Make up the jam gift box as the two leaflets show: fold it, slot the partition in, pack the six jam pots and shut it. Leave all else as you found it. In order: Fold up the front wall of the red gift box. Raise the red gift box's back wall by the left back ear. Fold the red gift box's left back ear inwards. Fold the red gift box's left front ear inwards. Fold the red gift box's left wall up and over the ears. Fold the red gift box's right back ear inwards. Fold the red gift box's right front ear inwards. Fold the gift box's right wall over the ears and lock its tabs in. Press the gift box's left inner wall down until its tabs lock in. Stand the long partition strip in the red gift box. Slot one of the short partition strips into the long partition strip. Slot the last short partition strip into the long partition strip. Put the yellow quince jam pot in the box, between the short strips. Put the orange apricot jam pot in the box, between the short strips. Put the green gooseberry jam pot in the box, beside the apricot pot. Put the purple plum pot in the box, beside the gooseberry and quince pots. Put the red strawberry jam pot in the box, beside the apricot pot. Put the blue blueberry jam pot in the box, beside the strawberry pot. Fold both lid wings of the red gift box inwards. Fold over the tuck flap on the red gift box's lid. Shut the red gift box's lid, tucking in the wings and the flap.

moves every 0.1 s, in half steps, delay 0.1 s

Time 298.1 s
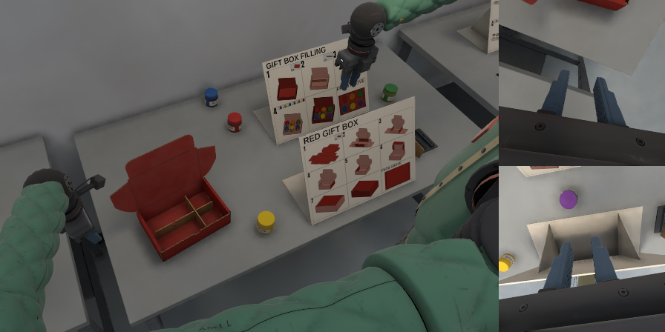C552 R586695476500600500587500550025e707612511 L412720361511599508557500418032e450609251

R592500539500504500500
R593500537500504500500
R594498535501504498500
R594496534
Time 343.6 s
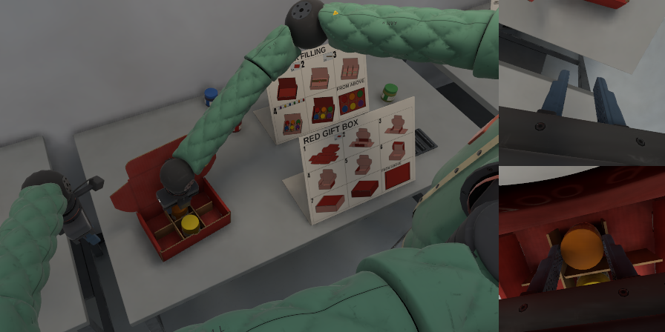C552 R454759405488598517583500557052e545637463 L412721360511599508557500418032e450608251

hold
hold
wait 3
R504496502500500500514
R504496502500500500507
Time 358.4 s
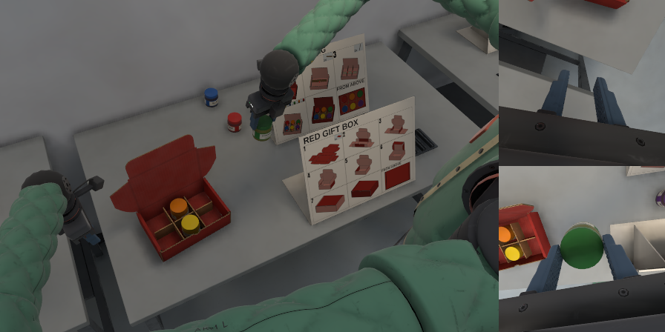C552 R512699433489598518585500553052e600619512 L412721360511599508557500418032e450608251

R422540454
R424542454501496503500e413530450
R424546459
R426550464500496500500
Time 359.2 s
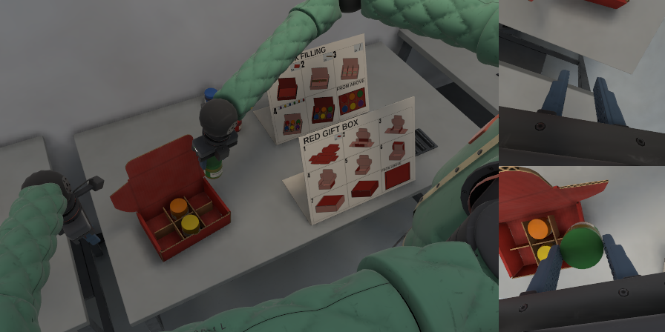C552 R478721416488598517582500557052e570634491 L411721360511599508557500418032e450608251

R459570494
R478564500
R493560501
R500550504
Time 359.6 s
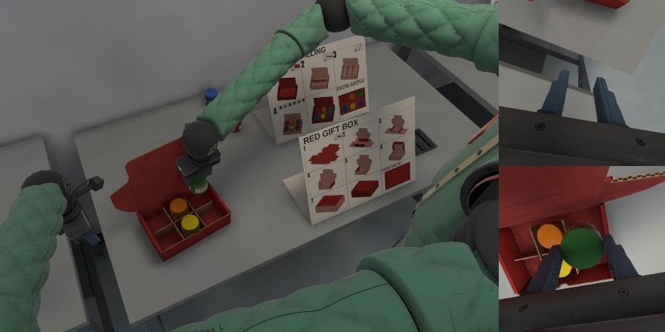C552 R470737414488598517582500557052e566642484 L411721360511599508557500418032e450608251

R505536504
R504524502
hold
R503500499
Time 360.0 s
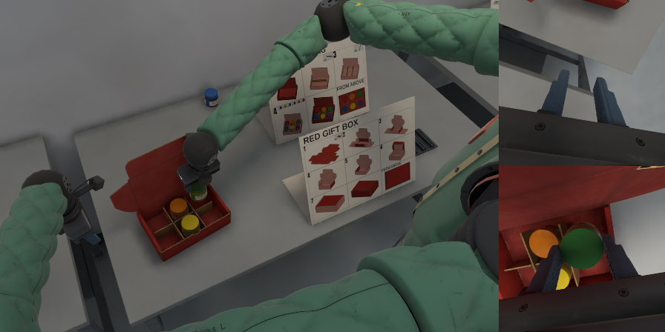C552 R470745414488598517582500557052e566646483 L412721360511599508557500418032e450608251

hold
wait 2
R504496502
R506496502
R507498505
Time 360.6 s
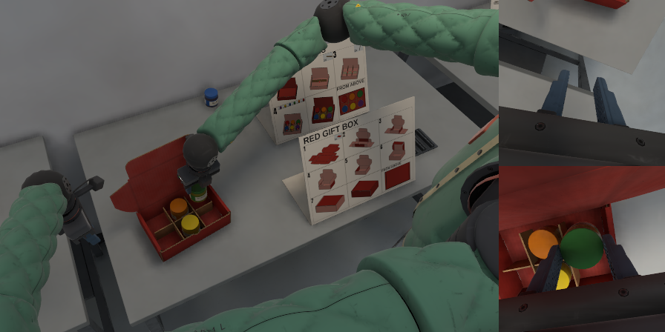C552 R469745415488598517582500557052e566646483 L412721360511599508557500418032e450608251

hold
hold
hold
R503500499
R501506498
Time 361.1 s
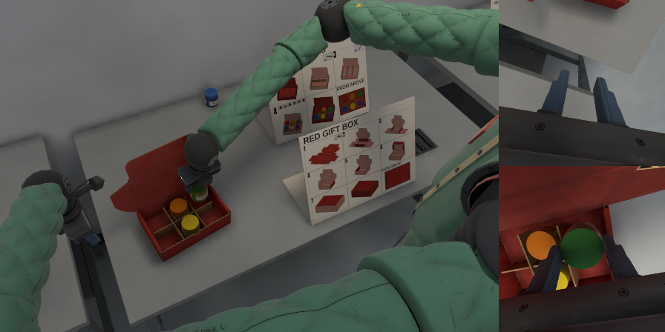C552 R470745415488598517582500557052e566646483 L412721360511599508557500418032e450608251

R500514496
R500522496
R501528498
R500530500
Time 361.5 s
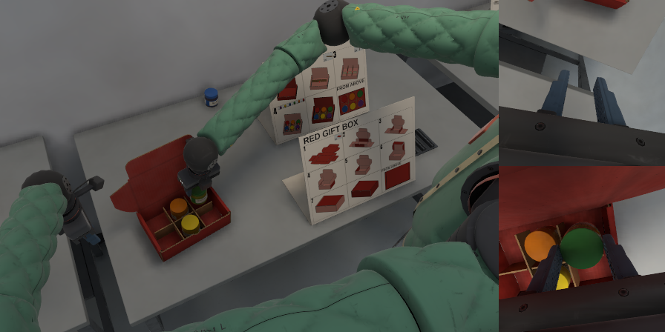C552 R469750414488598517582500557052e565649481 L412721360511599508557500418032e449608251

R502528501
R504524502
R503518499
R501510498
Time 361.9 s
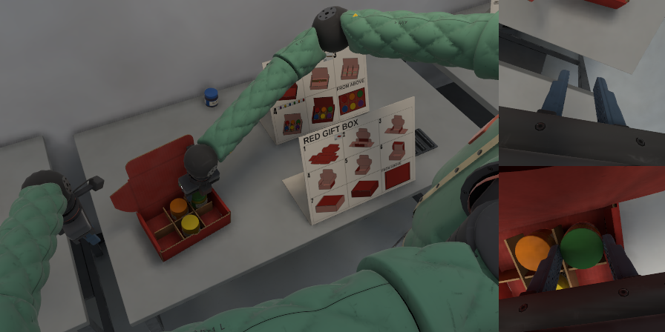C552 R469757414488598517582500557052e565652479 L412721360511599508557500418032e449608251

R503502499
hold
hold
R502496501
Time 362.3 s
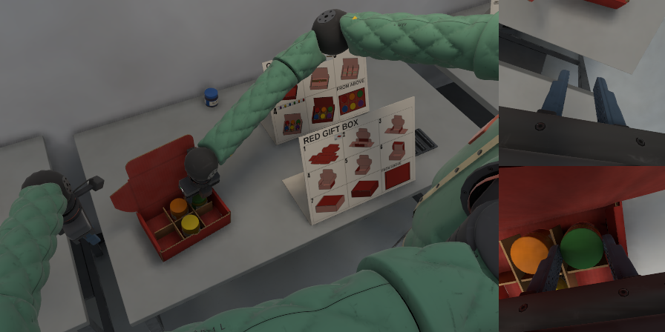C552 R469758414488598517582500557052e565653479 L412721360511599508557500418032e450608251

hold
R503498499
R504500500
R504502502
R504502502
hold
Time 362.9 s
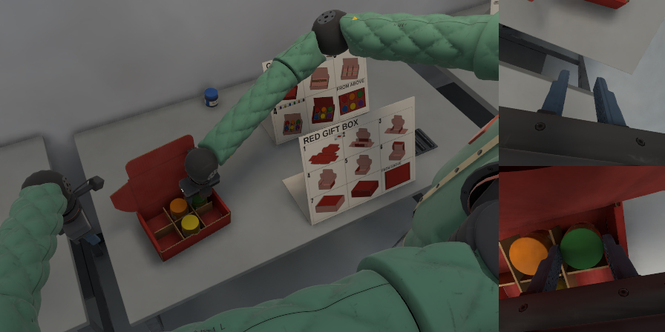C552 R469759414488598517582500557052e565653479 L412721360511599508557500418032e449608251

R504500500
R503496499
hold
hold
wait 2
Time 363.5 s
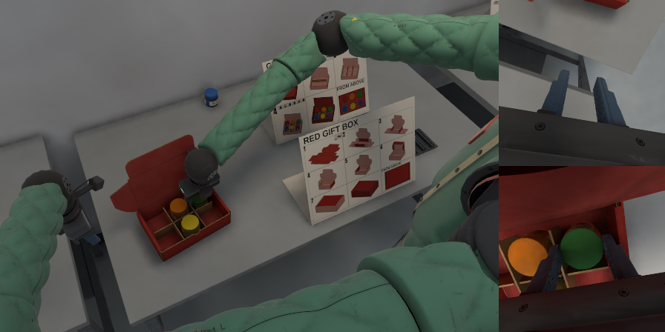C552 R469759414488598517582500557052e565653479 L412721360511599508557500418032e450608251

hold
R504496502500500500514
R504496502500500500506
hold
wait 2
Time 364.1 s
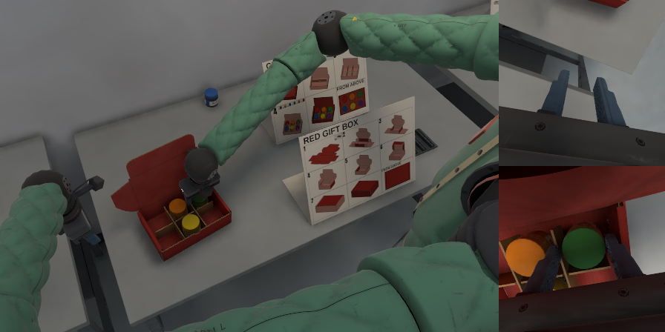C552 R469759414488598517582500557058e565653479 L412721360511599508557500418032e449608251

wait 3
R503492499
R503482499
R502474501
R504470502
R504466500
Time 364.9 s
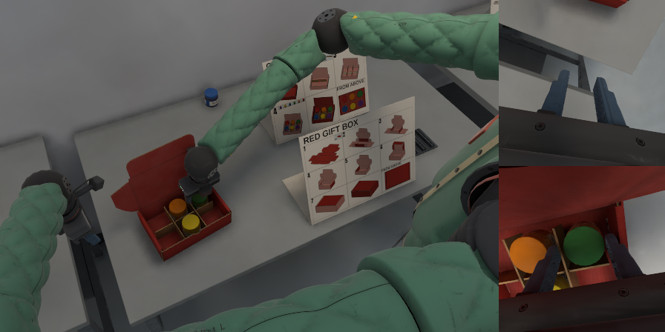C552 R469756414488598517582500557058e565651480 L412721360511599508557500418032e449608251

R505458498
R507446499502502501504
R514434504500506500500
R530432511500512500511
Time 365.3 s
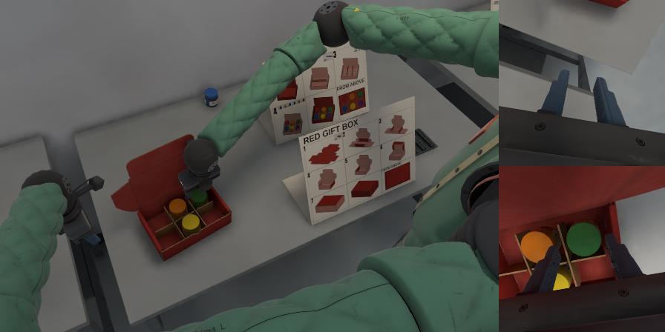C552 R470746414488598518583500556060e566645483 L412721360511599508557500418032e449608251

R558436522500518500500
R579442534500522500507
R590450538500522500500
R590456543500524500504
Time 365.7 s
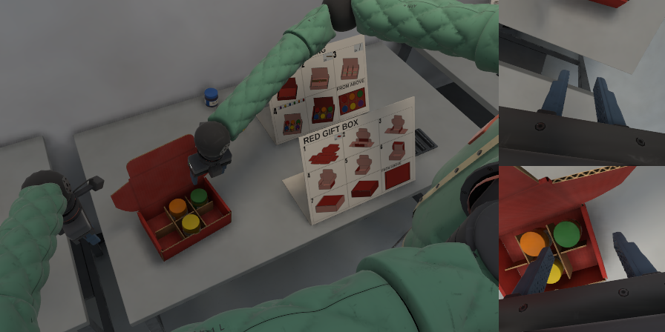C552 R483733419490598519590501544076e577639494 L412721361511599508557500418032e449608251

R578464546501528498500
R567470546499532497500
R557472544498534499500
R553472544500536500500
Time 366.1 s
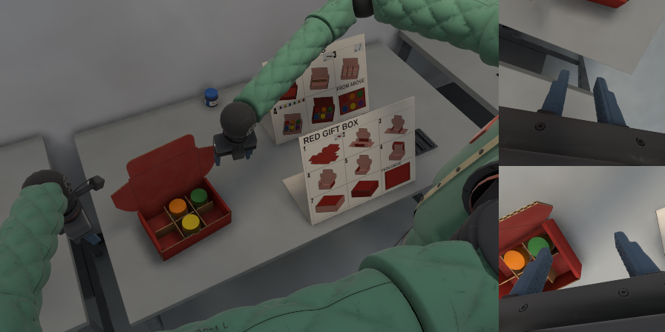C552 R498726429494598520597501524080e590637503 L412721360511599508557500418032e450608251

R555470545501538498500
R555470545501538498500
R549474543500536500500
R548478545500538500500
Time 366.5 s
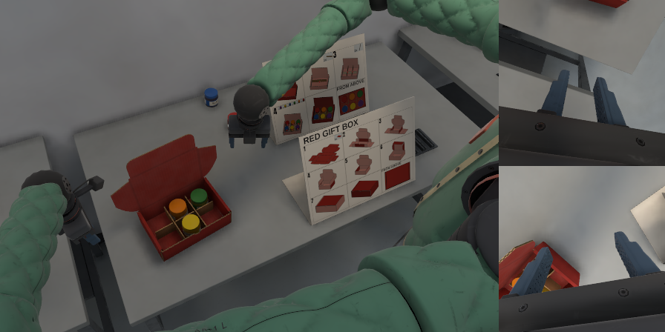C552 R509720438500598521600501496080e602635509 L412721360511599508557500418032e450608251

R549482543500538500500
R549486543500536500500
R553492540500536500500
R555496539500536500500
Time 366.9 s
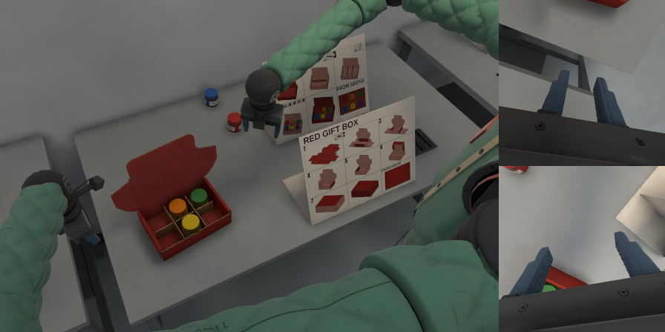C552 R519717448506598520595501469080e615635514 L412721361511599508557500418032e450608251

R561498541500538500500
R564500543500536500500
R568504544500536500500e562498513
R570508545500538500500
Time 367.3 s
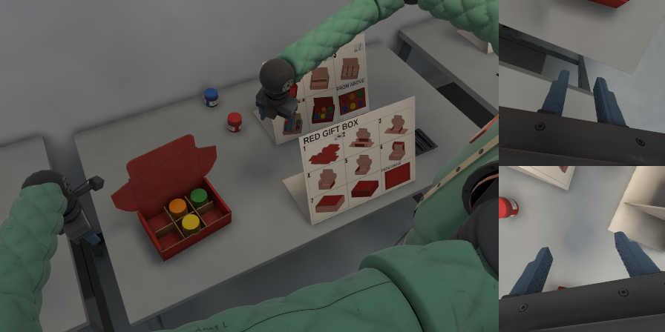C552 R532717457511598518583501444080e630635517 L412721360511599508557500418032e450608251

R568510544500536500500
R567512546501536498500
R564512543500538500500
R562514537500536500500
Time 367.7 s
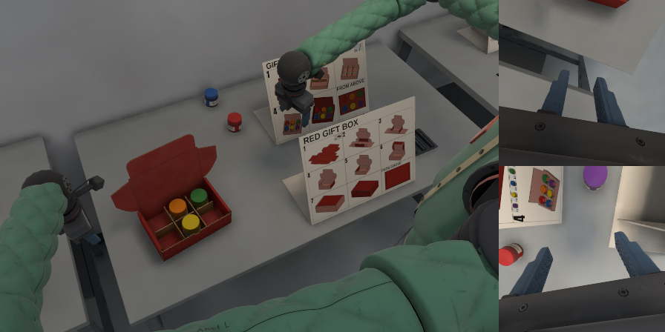C552 R546720466515598514564501423080e646635519 L412721360511599508557500418032e450608251

R565518536500532500500
R564530534500524500503
R561554526500514500500e543508496
R555574519500506500496
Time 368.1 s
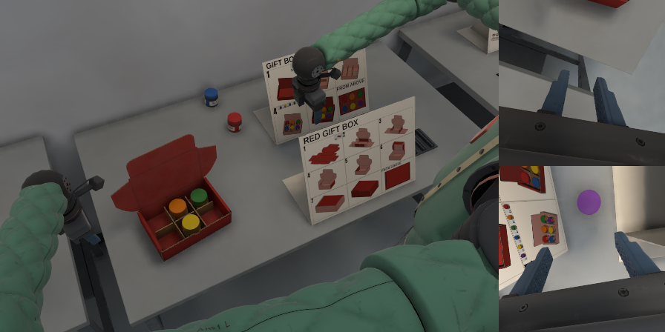C552 R559726474518598510546501411081e661635519 L412721360511599508557500418032e450608251

R545586511500504500500
R536590507
R525584502
R515574500e483530493
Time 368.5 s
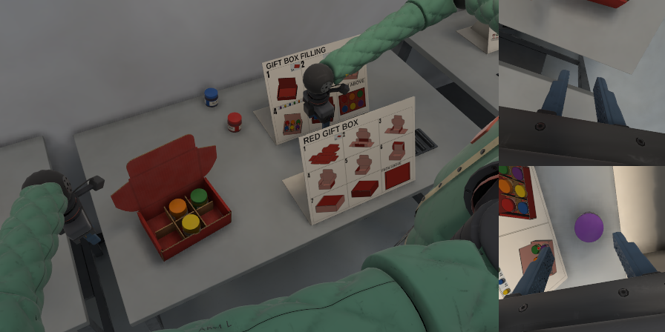C552 R568745476518598510544500410076e665642517 L412721361511599508557500418032e449608251

R509560499
R506548501
R504536500
R504522500
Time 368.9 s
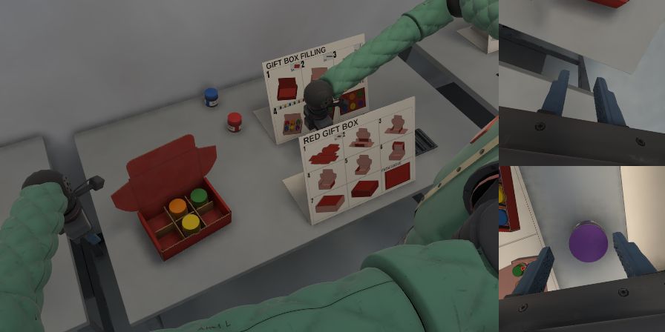C552 R570757476518598510544501410076e663646516 L412721361511599508557500418032e449608251

hold
R501500498
hold
R503498499500502500500
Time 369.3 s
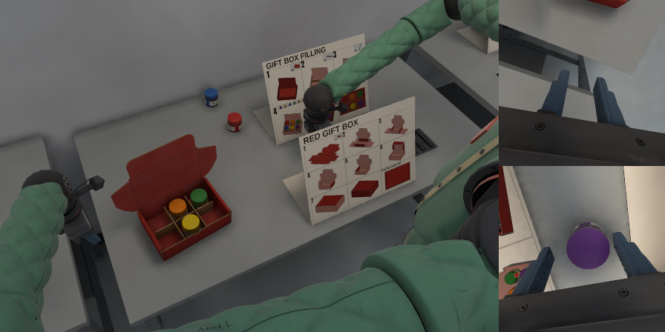C552 R570760476518598510544501410076e662647515 L412721361511599508557500418032e450608251

hold
hold
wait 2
R501498498
hold
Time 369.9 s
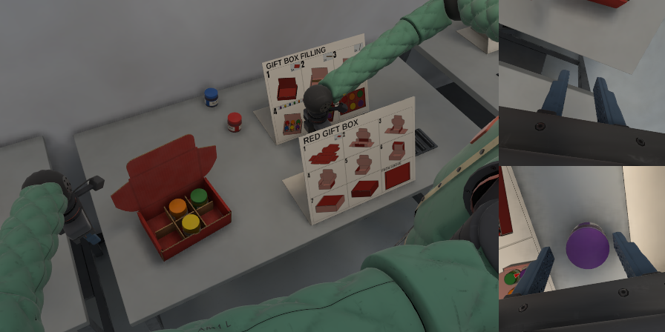C552 R570760476518598510543501410076e662647515 L412721361511599508557500418032e450608251

hold
hold
R502498494500500500481
R504500491500500500460
R506500492500500500462
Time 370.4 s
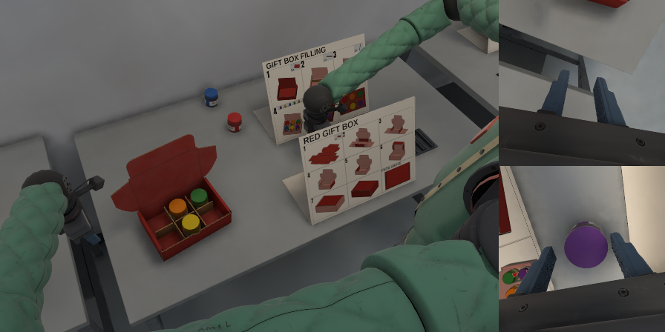C552 R570760475518598510543501410053e662647515 L412721361511599508557500418032e450608251

hold
R503498499
R503498499500500500490
R503498499500500500490
R503498499500500500490
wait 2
R502488501
R502476501
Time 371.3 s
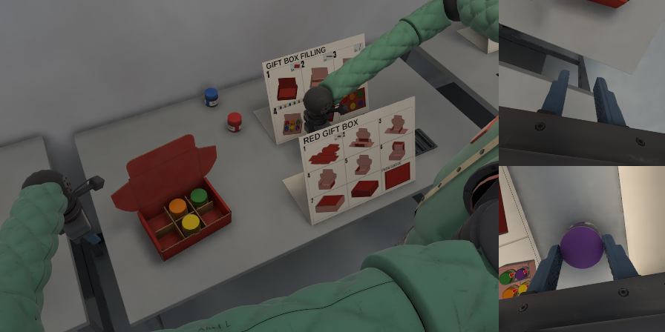C552 R570759474519598510543500410052e662647515 L412721361511599508557500418032e450608251

R502462501
R500452500
R495438502
R488428503e492470509
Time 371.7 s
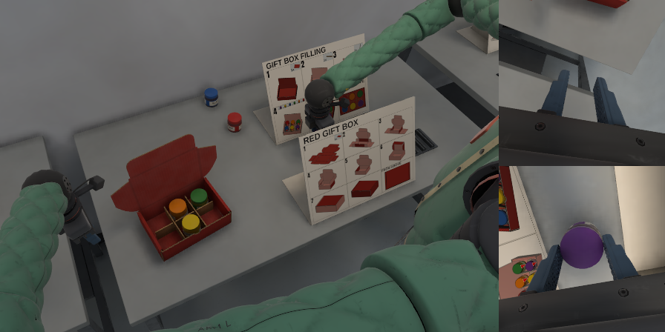C552 R570750475518598510543501410052e665643516 L412721361511599508557500418032e450608251

R479418504500498500500
R470412498500496500500
R459414489500496500500
R450418481500496500500
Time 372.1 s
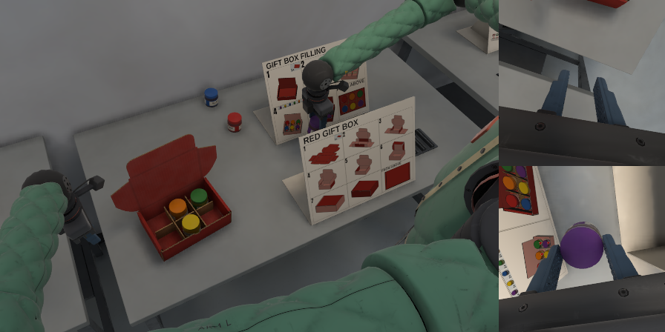C552 R563732474518598510545501411052e662637518 L412721361511599508557500418032e449608251

R442426473500494500500
R441436466500492500500e422490504
R442456462500484500500
R446472464500474500500
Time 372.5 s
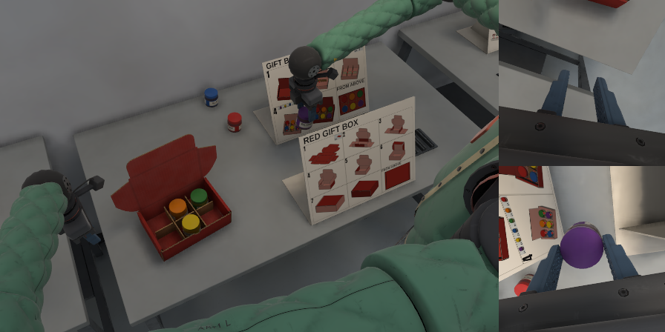C552 R550719468517598511552501414052e649634519 L412721361511599508557500418032e449608251

R451480466500468500500
R453482467500466500500
R453486467500468500500
R453486467500468500500
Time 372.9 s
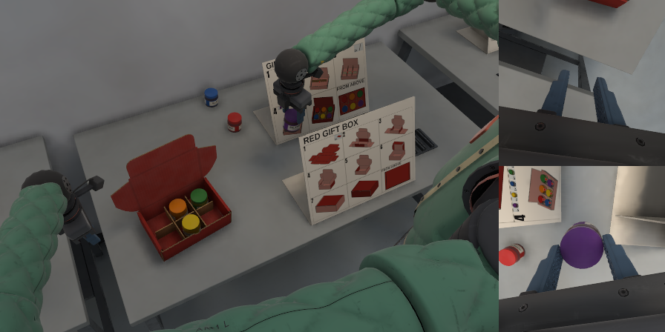C552 R539716461515598515571500429052e635635518 L412721360511599508557500418032e450608251

R453488467500466500500
R453490467499466502500
R454492465499466502500e432496486
R454496465500468500500
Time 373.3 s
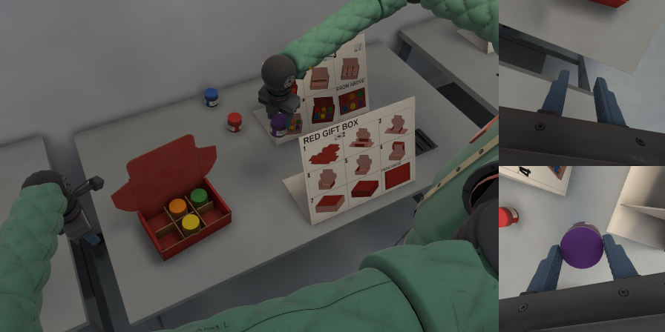C552 R528715453510598518586500449052e623634516 L412721360511599508557500418032e450608251

R454496465500466500500
R458500467500466500500
R461500468499466502500
R465502465499468502500
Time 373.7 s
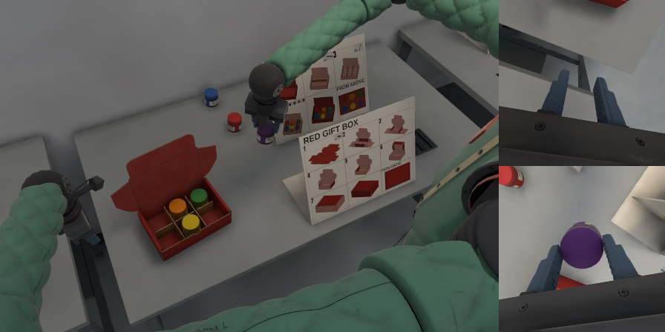C552 R518715446506598520596500472052e611634513 L411721360511599508557500418032e450608251

R467504464500468500500
R469508465500468500500
R469510461499466502500
R470512457499466502500
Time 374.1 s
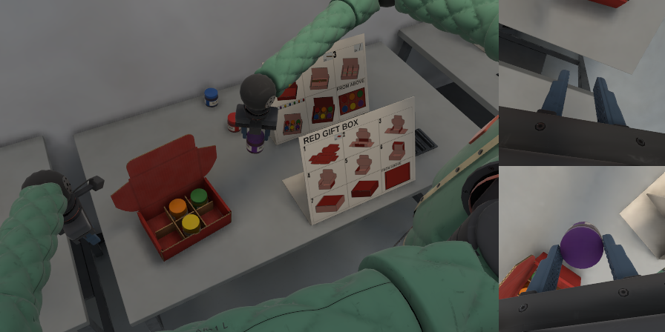C552 R510718438500598520600500497052e602635509 L412721360511599508557500418032e450608251

R470514457500468500500
R469516456500468500500
R468514454500466500500
R465512450499466502500
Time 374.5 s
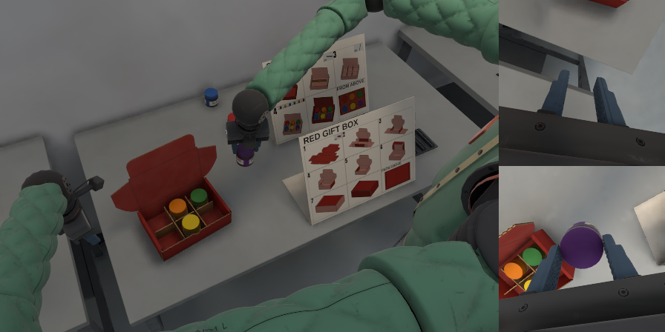C552 R503722428496598520598500522052e592636504 L412721360511599508557500418032e450608251

R461516449501468503500
R456520444502470501500
R449518435500474500500
R444512428500480500500
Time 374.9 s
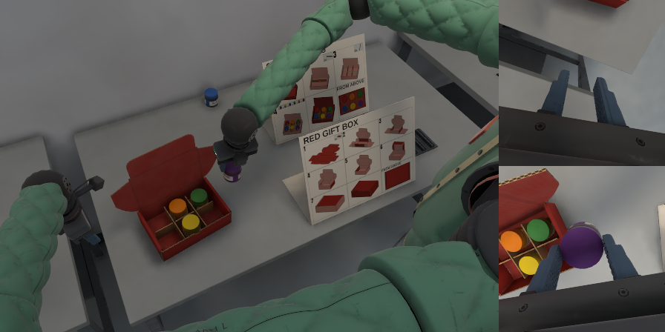C552 R493726416491598519590500543052e579639496 L412721360511599508557500418032e450608251

R441516425499482502500
R445524429499482502500
R461536449499484502500
R478546469500486500500
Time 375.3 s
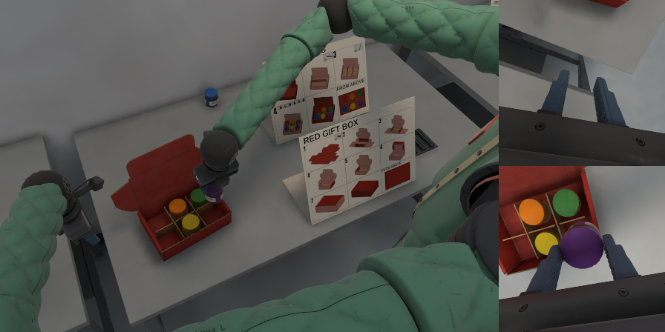C552 R480732402488598517584500555052e566643484 L411721360511599508557500418032e449608251

R495550487
R501548494
R502536501499500502500
R502524501
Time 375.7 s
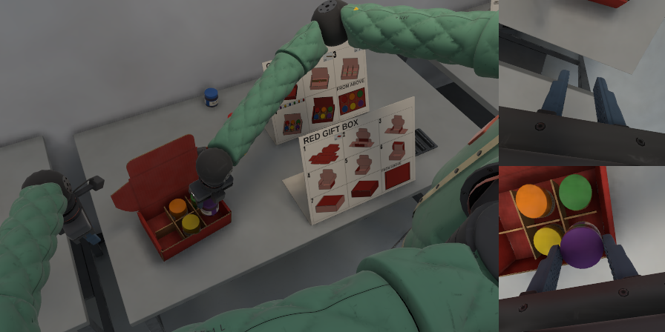C552 R479743400488598517582500557052e565648481 L412721361511599508557500418032e450608251

R504510502
hold
R503496499
hold
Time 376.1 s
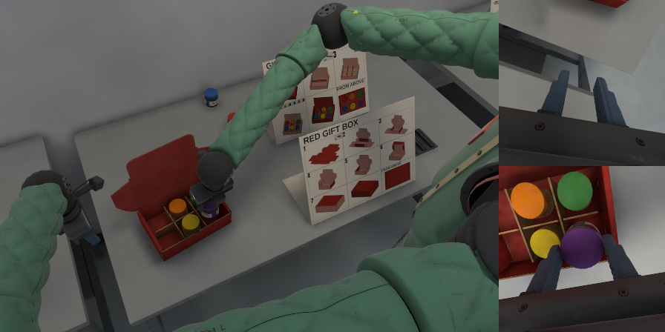C552 R479745400488598517582500557052e565649480 L412721360511599508557500418032e450608251

hold
R504500502
R504506502
R505516504
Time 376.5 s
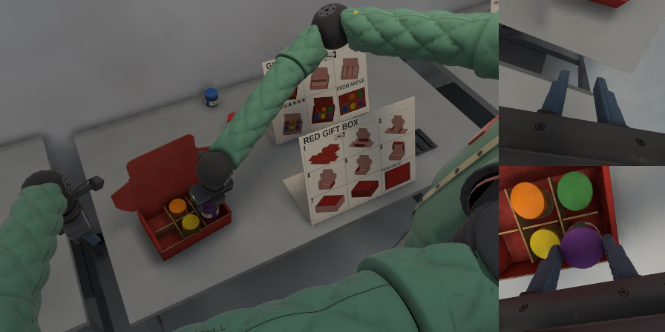C552 R479746400488598517582500557052e565650480 L412721360511599508557500418032e450608251

R503522503
R502526501
R502528501
R502528501
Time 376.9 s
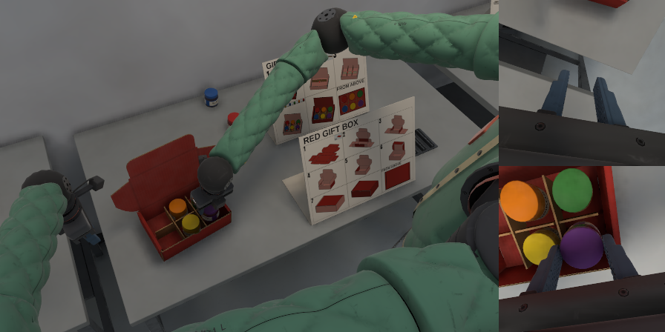C552 R479752401488598517582500557052e565653479 L412721360511599508557500418032e449608251

R503524499
R503518497
R504514500
hold
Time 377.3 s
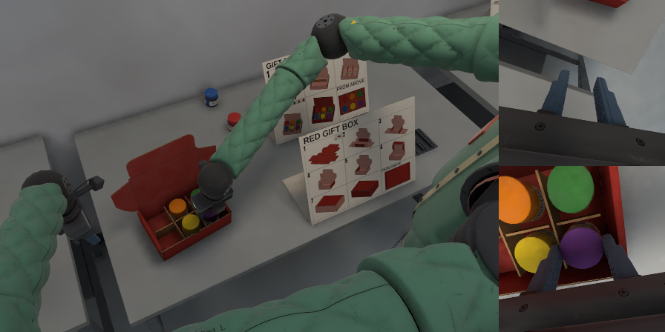C552 R479758400488598517582500557052e565656477 L412721360511599508557500418032e450608251

R504498502
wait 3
R502498501
R502500501
R504502500
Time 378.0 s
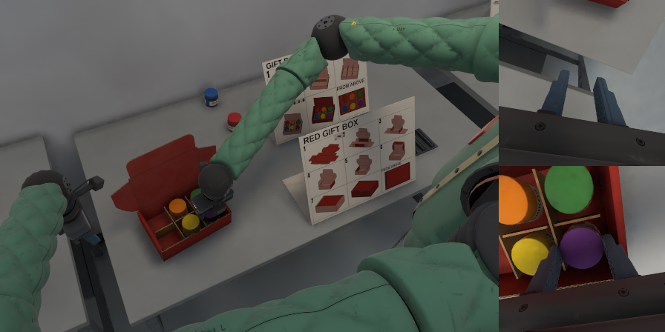C552 R479758401488598517582500557052e565656477 L412721360511599508557500418032e449608251

R504502500
R504502502
R504500502
R504496502
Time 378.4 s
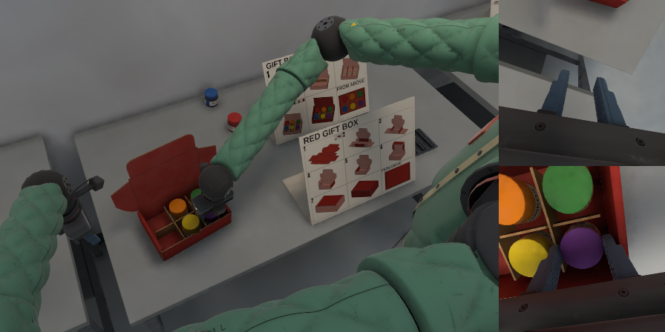C552 R479759401488598517582501557052e565656477 L412721360511599508557500418032e449608251

hold
hold
hold
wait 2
R501496498500500500514
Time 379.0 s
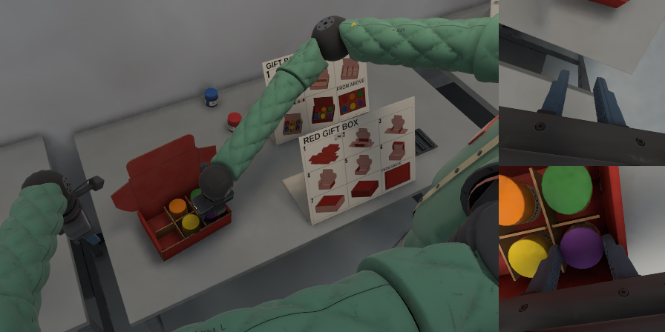C552 R479759401488598517582500557052e566656477 L412721360511599508557500418032e449608251

R501496498500500500505
hold
R502492501
R502484501
